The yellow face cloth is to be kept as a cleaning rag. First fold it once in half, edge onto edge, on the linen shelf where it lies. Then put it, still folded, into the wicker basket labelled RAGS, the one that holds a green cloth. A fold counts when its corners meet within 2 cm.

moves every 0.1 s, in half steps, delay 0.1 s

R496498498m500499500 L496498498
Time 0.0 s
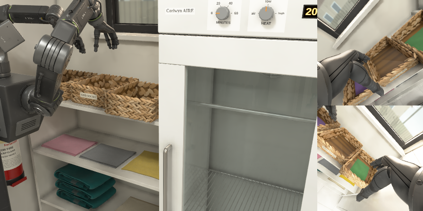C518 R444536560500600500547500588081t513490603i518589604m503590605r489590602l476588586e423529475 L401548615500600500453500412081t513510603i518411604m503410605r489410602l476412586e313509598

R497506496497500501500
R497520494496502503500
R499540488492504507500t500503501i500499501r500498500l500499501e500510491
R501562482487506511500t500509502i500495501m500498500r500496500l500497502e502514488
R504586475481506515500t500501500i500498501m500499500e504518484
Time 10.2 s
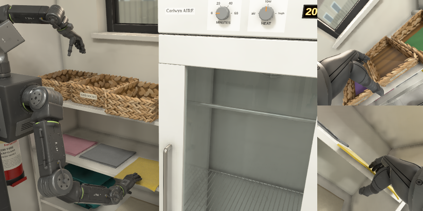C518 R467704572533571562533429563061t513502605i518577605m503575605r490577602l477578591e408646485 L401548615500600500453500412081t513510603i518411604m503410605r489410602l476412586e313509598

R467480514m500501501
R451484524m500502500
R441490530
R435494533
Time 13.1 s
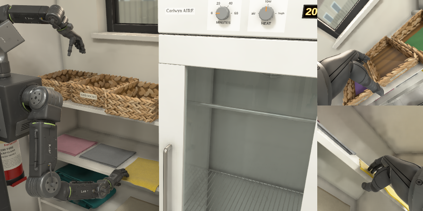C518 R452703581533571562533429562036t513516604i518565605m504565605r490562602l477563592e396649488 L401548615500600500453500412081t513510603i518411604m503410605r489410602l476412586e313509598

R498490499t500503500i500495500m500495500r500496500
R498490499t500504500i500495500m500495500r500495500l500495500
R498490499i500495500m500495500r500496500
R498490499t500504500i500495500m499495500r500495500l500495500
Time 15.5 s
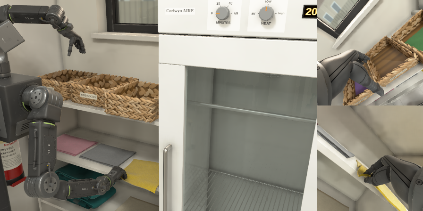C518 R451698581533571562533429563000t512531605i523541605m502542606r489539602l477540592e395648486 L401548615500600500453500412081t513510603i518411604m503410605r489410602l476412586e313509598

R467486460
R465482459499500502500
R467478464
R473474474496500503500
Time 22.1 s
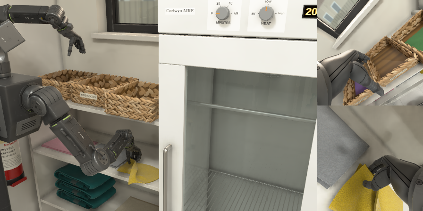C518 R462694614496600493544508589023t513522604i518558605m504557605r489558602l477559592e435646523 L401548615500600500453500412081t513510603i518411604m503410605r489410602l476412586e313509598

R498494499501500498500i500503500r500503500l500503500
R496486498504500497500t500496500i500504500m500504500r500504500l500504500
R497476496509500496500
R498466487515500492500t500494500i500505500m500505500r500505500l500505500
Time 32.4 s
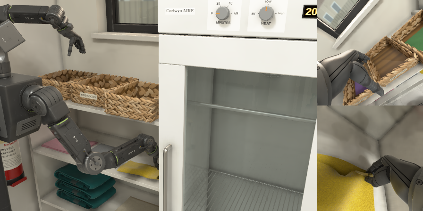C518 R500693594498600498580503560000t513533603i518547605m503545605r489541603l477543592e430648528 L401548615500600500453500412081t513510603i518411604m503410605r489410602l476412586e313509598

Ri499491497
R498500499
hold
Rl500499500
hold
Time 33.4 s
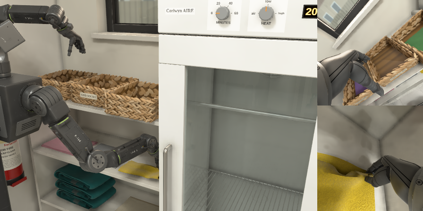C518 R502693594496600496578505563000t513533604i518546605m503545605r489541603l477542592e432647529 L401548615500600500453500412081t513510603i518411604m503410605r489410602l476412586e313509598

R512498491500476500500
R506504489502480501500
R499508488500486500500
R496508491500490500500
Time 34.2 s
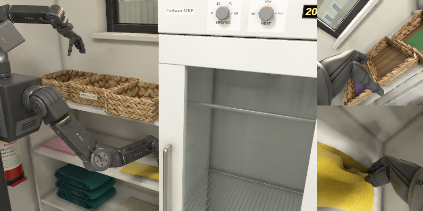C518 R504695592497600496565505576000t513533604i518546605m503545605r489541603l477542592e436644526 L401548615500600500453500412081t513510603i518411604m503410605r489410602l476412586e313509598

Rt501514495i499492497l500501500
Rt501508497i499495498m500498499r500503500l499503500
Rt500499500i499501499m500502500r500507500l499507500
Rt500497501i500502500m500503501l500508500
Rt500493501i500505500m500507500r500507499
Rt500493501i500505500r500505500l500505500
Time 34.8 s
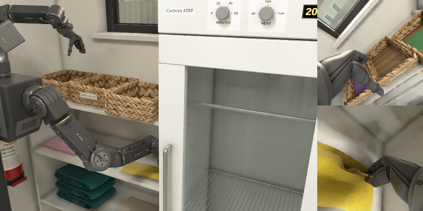C518 R504695592497600496565505576003t513532604i518548605m503547605r489547603l476548592e436644526 L401548615500600500453500412081t513510603i518411604m503410605r489410602l476412586e313509598

Rt500496500i500503500m500503500
Rt500499500l500502500
Rt500498500i500502500m500502500r500504500l500504500
hold
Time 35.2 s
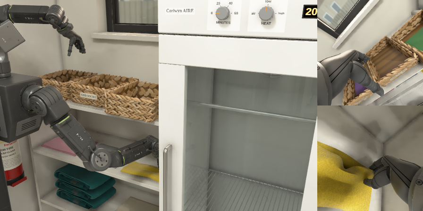C518 R504695592497600496565505576013t513526605i518552605m503552605r489551602l477553592e436644526 L401548615500600500453500412081t513510603i518411604m503410605r489410602l476412586e313509598

hold
hold
Rt500496500i500504500m500504500r500503500l500503500
hold
hold
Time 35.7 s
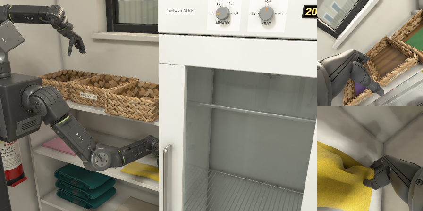C518 R504695592497600496565505576017t513524605i518554605m503554605r489555602l476557592e436644526 L401548615500600500453500412081t513510603i518411604m503410605r489410602l476412586e313509598

Rt500499500
Rt500497500i500503500m500503500r500503500l500504500
R496496498501500498500
R496490498504500497500t500495500i500504500m500505500r500505500l500505500
R496480500505500496500t500496500i500504500r500504500l501504500
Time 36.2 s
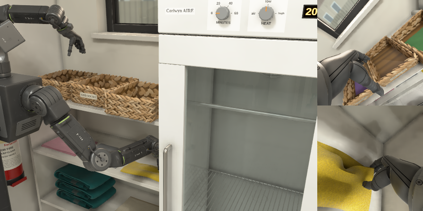C518 R504695592497600496565505576028t512519605i518560605m503560605r489560602l476562592e436644526 L401548615500600500453500412081t513510603i518411604m503410605r489410602l476412586e313509598

R489470499508502493500t500495500i500504500m500504500r500505500l501504500
R479462498509504491500t500495500i500504500m500504500r500505500l500504500
R461460497509506491500t500496500i500504500m500504500l500504500
R440462497508510493500t500496500i500504500m500504500r500504500l500504500
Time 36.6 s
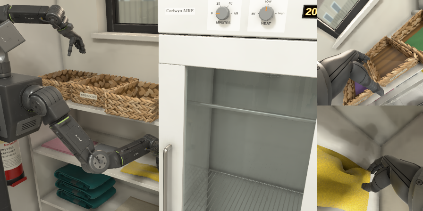C518 R503691592500600500566500575038t512514605i518565605m503565605r489565602l477567592e434646523 L401548615500600500453500412081t513510603i518411604m503410605r489410602l476412586e313509598

R416470496507516495500t500496500i500504500m500504500r500504500l500503500
R396478494505522496500t500496500i500504500m500504500r500504500l500503500
R381486493503524499500t500496500i500504500m500504500r500504500l500503500
R375490492501526498500t500497500
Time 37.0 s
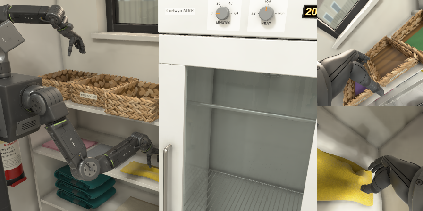C518 R491685592504600504572494569048t512509605i518570605m503570605r489570602l477572592e424651518 L401548615500600500453500412081t513510603i518411604m503410605r489410602l476412586e313509598

R373490491500526500500t501496500i500504500m500504500r500504500l500503499e411522475
R372490492500528500500e437510461
R379492492500526500500t500497500i500503500m500503500r500503500l500503499e452502458
R390494493500522500500t500498500e464500465
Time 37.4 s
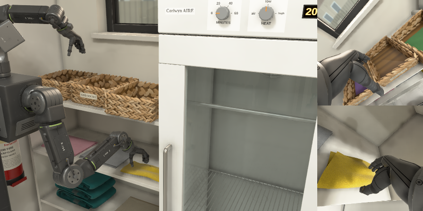C518 R471683590506600504582493557057t513505605i518574605m503574605r489575602l477574592e408655513 L400548615500600500453500412081t513510603i518411604m503410605r489410602l476412586e313509598

R410494495500518500500t500498500i500502500m500502500e470500475
R429496496500514500500l500502499e475500487
R454498498e480502496
R473498499499504502500e487502500
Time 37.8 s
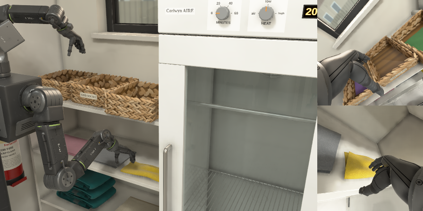C518 R455682589507600503588492547061t513503605i518576605m503576605r489576602l477577591e402655508 L400548615500600500453500412081t513510603i518411604m503410605r489410602l476412586e313509598

R489498499
hold
hold
R510500503499498502500
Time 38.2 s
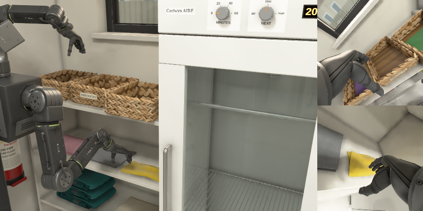C518 R452682589507600503589493545061t513503605i518577605m503577605r489576602l477575591e401656508 L400548615500600500453500412081t513510603i518411604m503410605r489410602l476412586e313509598

R524502511497494505500i500499500l499502499
R546504520494490511500m500499500
R564506528491488516500r500499500
R579508534490484519500t500505500i500497500m500498500
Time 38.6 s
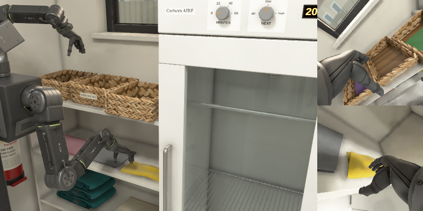C518 R455683591504600501588496548061t513503605i518576605m503577605r489576602l477575592e405656510 L400548615500600500453500412081t513510603i518411604m503410605r489410602l476412586e313509598

R588508539488482518500t500501500i500499500l500502499
R593506539487482520500t500504500i500497500
R591506538487482520500t500499500i500499500r500499500
R579510534488484518500i499500500l499502499
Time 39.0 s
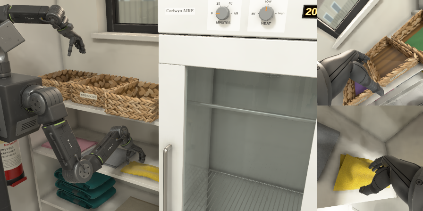C518 R467685596494600495583508555057t513505605i518574605m503575605r489575602l477574592e420653521 L401548615500600500453500412081t513510603i518411604m503410605r489410602l476412586e313509598

R564514528490486515500t500499500m500499500
R544520519491490513500
R525526509492494511500t500501500i500499500m500499500r500499500l499502499
R510530503493498510500t500504500i501497500
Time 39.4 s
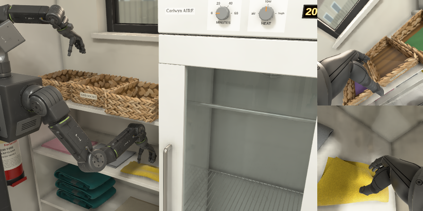C518 R482688602482597485575523562057t513505605i517574605m503574605r489575602l477573592e431647531 L401548615500600500453500412081t513510603i518411604m503410605r489410602l476412586e313509598

R500532500493500508500t500501500i501499500m500499500
R496526498495500504500
R496520498496500503500t500501500i500498500m500497500r500498500l500501499
R496510498t500502500m500499500r500497500l500500499
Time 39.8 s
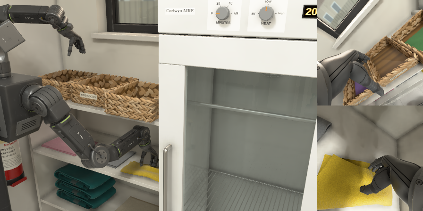C518 R483693602477595481573530561054t513506605i518572605m503573605r489574602l477572592e433646535 L401548615500600500453500412081t513510603i518411604m503410605r489410602l476412586e313509598

Rt500508500i500495500m500498500r500493500l500497499
R496500498t500503500m500496500r500496500l499500499
R495500497t500502500m500498500r500494500l499497499
Rt500507499i500494500m500496500r500494500l499495499
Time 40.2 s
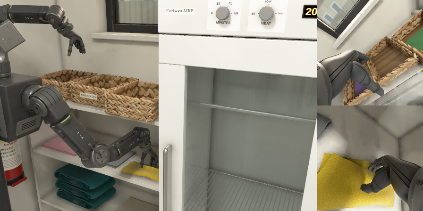C518 R483695602477595480573531561047t513511605i518569605m503571605r489569602l478569593e432646535 L401548615500600500453500412081t513510603i518411604m503410605r489410602l476412586e313509598

R495498497t500504500i500495500m500496500r500495500l500498500
Rt500504500i500496500m500495500l500497500
R495498497t500504500i500495500m500495500r500496500l500496500
Rm500495500
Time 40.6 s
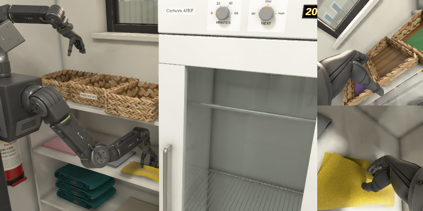C518 R482695602477595480573531561037t513515605i518563605m503566605r489563603l477566592e432646535 L401548615500600500453500412081t513510603i518411604m503410605r489410602l476412586e313509598

R495498497m500495500l500497500
Rt500504500i500498500m500499500r500496500l500495500
Rt500509498i500496499m500498499r500495500l500495500
Rt500503500i500498500m500496500r500498500l500498500
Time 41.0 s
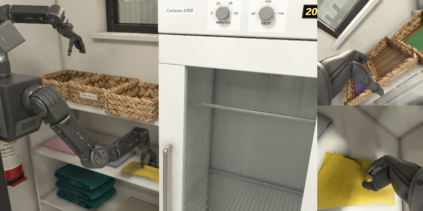C518 R482695602477595480573531561027t513520604i518558605m503560605r489559603l477560592e432646534 L401548615500600500453500412081t513510603i518411604m503410605r489410602l476412586e313509598

Rt500504499i500497500m500497500r500496500l500497500
Rt501509498i500494499m500496500l500497500
Rt501515496i499491498m500496499r500496500l500496500
Rt501511497
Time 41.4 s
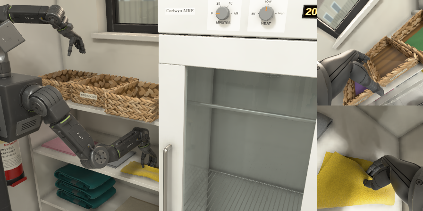C518 R482695602477595480573531561016t513527603i518554605m503557605r489554603l476556592e432646534 L401548615500600500453500412081t513510603i518411604m503410605r489410602l476412586e313509598

Rt501509497i500494498m500496499r500497499l500497500
Rr500497499l500497500
Rt501508497i500494498m500497499r500497500
hold
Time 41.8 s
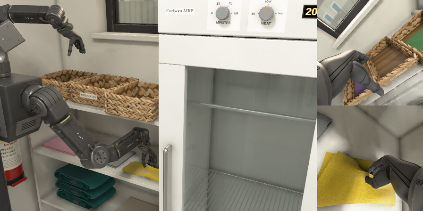C518 R482695601477595480573531561005t514534602i518550604m503552604r489551602l476551592e432646534 L401548615500600500453500412081t513510603i518411604m503410605r489410602l476412586e313509598

Ri499493498l501499500
Rt501508497m501498500r500498500
R496496498m501497500l500499500
Rt501509497i500492498l500499500
Rm500497499r501498499l500499500
R498498499t501510497l500498500
Ri500491497m500497499r500497499
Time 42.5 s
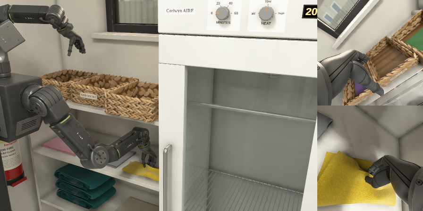C518 R482695601477595480573531561003t514534602i517550605m504550604r490548602l477549592e432646534 L401548615500600500453500412081t513510603i518411604m503410605r489410602l476412586e313509598

Rt501511496
Rm500496499l500499500
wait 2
R497494501502498496500i499490497r501498500l500499500
R495490504506494494500
R494486506510490490500t501512496
R493482510515486485500t501512495m500496498r500498499
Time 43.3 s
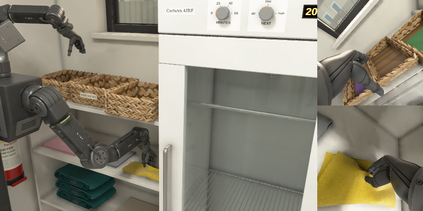C518 R482694602478596481573529562003t514534603i518550605m504550605r490547603l477547592e432647533 L401548615500600500453500412081t513510603i518411604m503410605r489410602l476412586e313509598

R492478511517484482500
R492478511518484480500t501512495i499489496r500498500l500499500
R493480510516488483500m500496499r500498500
R493484508513490489500
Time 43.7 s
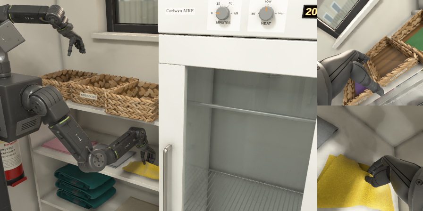C518 R481692604487598487570518569003t514535603i518550606m503549604r489546602l477546592e430648529 L401548615500600500453500412081t513510603i518411604m503410605r489410602l476412586e313509598

Ri500489496
hold
hold
R498498499
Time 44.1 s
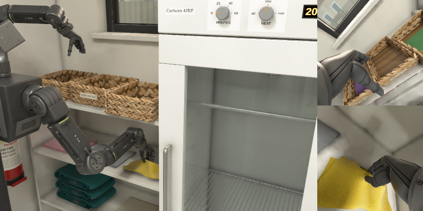C518 R481690605494600493567509574002t514535603i517550606m503549605r489545603l477546592e429649527 L401548615500600500453500412081t513510603i518411604m503410605r489410602l476412586e313509598

hold
hold
hold
hold
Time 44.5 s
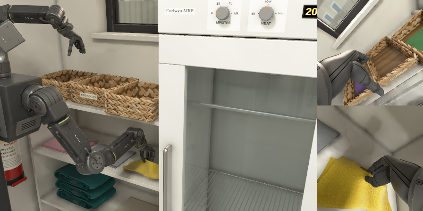C518 R481690605494600493567509574002t514535603i517550606m503549605r489545603l477546592e429649527 L401548615500600500453500412081t513510603i518411604m503410605r489410602l476412586e313509598

hold
hold
hold
R496498500504498497500
R491498500508494493500
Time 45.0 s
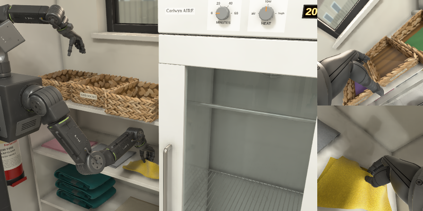C518 R481690605494600493567509574002t514535603i517550606m503549605r489545603l477546592e429649527 L401548615500600500453500412081t513510603i518411604m503410605r489410602l476412586e313509598

R486500501513488489500
R481502501517484484500
R480502503523482483500
R478504502526482482500
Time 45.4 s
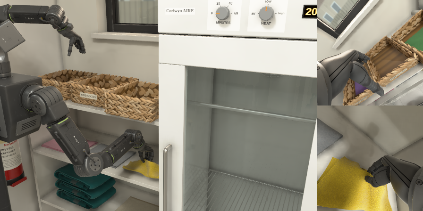C518 R480690606500600499563501578002t514535603i517550606m503549605r489545603l477546592e427650523 L401548615500600500453500412081t513510603i518411604m503410605r489410602l476412586e313509598

R479510498522484485500
R480514494518486487500
R483518489514492491500
R487520486510496494500
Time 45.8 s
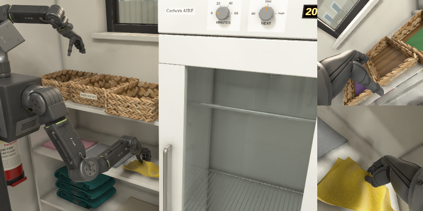C518 R477691606509599513554485583002t514535602i517551606m503549605r489545603l477545592e424651516 L401548615500600500453500412081t513510603i518411604m503410605r489410602l476412586e313509598

R491518488
R492514489504500497500
hold
hold
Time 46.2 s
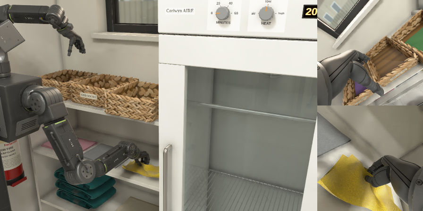C518 R476695604511598517552479583002t514535602i517551606m503550605r489545603l477545592e422651513 L401548615500600500453500412081t513510603i518411604m503410605r489410602l476412586e313509598

R496500498
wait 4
Rt500510496
R496498498497500501500t500508497i500490497
Rt500507498i500491497m500497499
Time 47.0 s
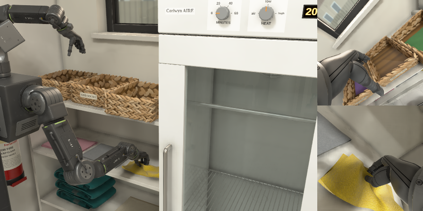C518 R475695604511598518552479583002t514535602i517551606m503549605r489545603l477545592e421651513 L401548615500600500453500412081t513510603i518411604m503410605r489410602l476412586e313509598

R496498498497500501500t499504499i500493498m500498499r500501499l500502500
R497498496496500503500t498497501i500498499m500501500r500505500l500505500
Rt498490502i500503500m500505500r500509500l500508500
R496498498496500503500t498492501i500501499m500502500r500506500l500506500
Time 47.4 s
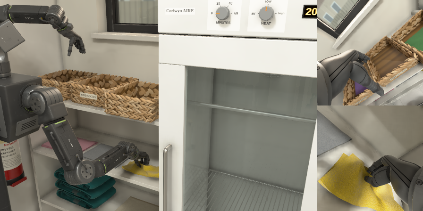C518 R475695604510598516552481583005t514533603i518551606m503550605r489548602l477549592e422651513 L401548615500600500453500412081t513510603i518411604m503410605r489410602l476412586e313509598

R496498498t499489501i500507500m500507500r500508500l501507500
R495496497496500503500t500497500i500502500m500501500r500502500l500503500
R496494495t500494500i500506500m500506500r500506500l500507500
R496492495t500498500i500501500m500502500r500502500l500503500
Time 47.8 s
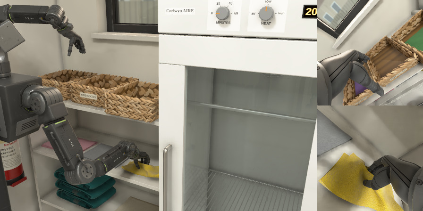C518 R475695603509599514553484583019t513523604i518556606m503555605r489555602l477556592e422651513 L401548615500600500453500412081t513510603i518411604m503410605r489410602l476412586e313509598

R497486494t500493500i500507500m500507500r500507500l500508500
R497478489501498498500t500498500i500501500m500502500r500502500l500502500
R497468480504498497500t500494500i500506500m500506500r500506500l500506500
R496460469507498495500t500498500i500501500m500501500r500501500l500502500
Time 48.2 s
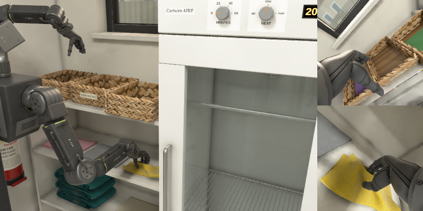C518 R475693602509599514552484584029t513519604i518560606m503560605r489561602l477562592e422651512 L401548615500600500453500412081t513510603i518411604m503410605r489410602l476412586e313509598

R496458452511498492500t500493500i500507500m500506500r500506500l500507500
R495460434514496491500t500498500i500502500m500501500r500501500l500501500
R494464410516494491500t500494500i500506500m500506500r500506500l500506500
R492470396519494490500t500498500i500501500m500502500r500502500l500501500
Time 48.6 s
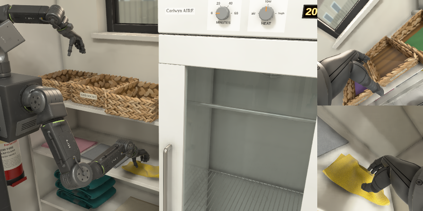C518 R474687595512597519550477583039t512514604i518565606m503565605r489565603l477568592e421649502 L401548615500600500453500412081t513510603i518411604m503410605r489410602l476412586e313509598

R493476394516494491500t500493500i500506500m500507500r500507500l500506499
R494482406515494492500t500498500i500502500m500502500r500502500l500502500
R494486426511494492500t500494500i500506500m500506500r500506500l501504500
R497490446509496496500t500494500i500507500m500506500r500506500l501504499
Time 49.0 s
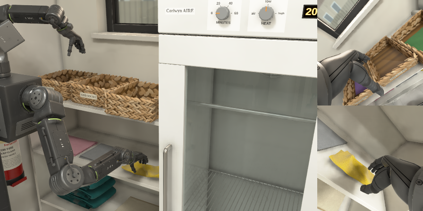C518 R474682577517594530545466582049t512509605i518570606m503570605r489571603l477573592e419640483 L400548615500600500453500412081t513510603i518411604m503410605r489410602l476412586e313509598

R496494469t500494500
Rl500503499
hold
hold
